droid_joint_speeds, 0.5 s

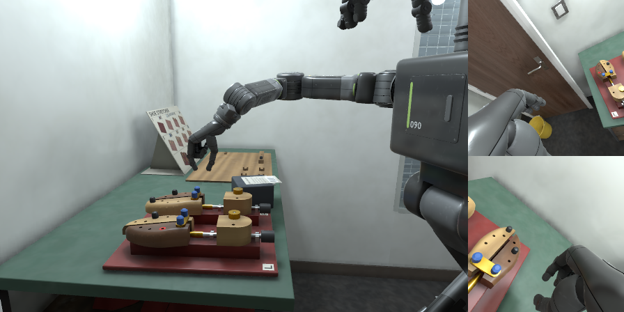R joints 95 49 -99 97 56 -67 71, 578 -256 137, 2 0 -100, 97 -23 2, 12, tips 15 27 124, 15 66 126, 7 43 74, -10 40 66, -21 39 60. L joints 135 56 -81 117 98 -104 67, 358 224 445, 0 0 -100, -100 -10 0, 96, tips 15 12 123, 21 -106 124, 4 -106 125, -13 -107 122, -28 -104 102. Torso joints 298. Base. Camera 617 613 361, -15 -96 -22, -99 15 0

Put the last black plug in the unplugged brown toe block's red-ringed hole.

[-0.03, 0.68, 0.02, 0.31, 0.04, 0.19, -0.34, 0.87, 0.000, 0.000, 0.000, 0.000, 0.000, 0.000, 0.000, 0.000, 0.000, 0.000, 0.000, 0.000, 0.000, 0.000, 0.000, -0.01, 0.00, 0.00, 0.01, 0.00, 0.00, 0.00, 0.00, 0.000, 0.000, 0.000, 0.000, 0.000, 0.000, 0.000, 0.000, 0.000, 0.000, 0.000, 0.000, 0.000, 0.000, 0.000, 0.002, 0.000, 0.000, 0.000]
